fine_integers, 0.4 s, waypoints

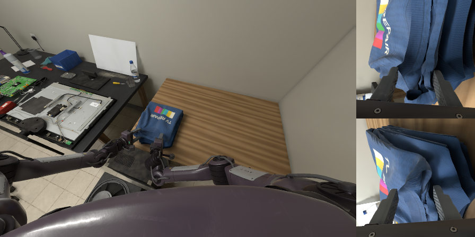R 482 73 94, 84 -13 -52, -50 17 -85, 52. L 536 224 94, 71 -49 -51, -50 17 -85, 52. Base. Head -5 54. Camera 129 -4 801, 58 -5 -81, -9 -100 0
48221,7286,9413,-13981,17988,-9295,5231,53557,22360,9425,-12860,20688,-12710,5194,0,0,0,-884,9427

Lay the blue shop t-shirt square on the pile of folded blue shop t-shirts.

44304,9138,10533,-13971,17991,-9316,5240,49534,24167,10545,-12873,20727,-12691,5241,-1,8,1,-875,9426
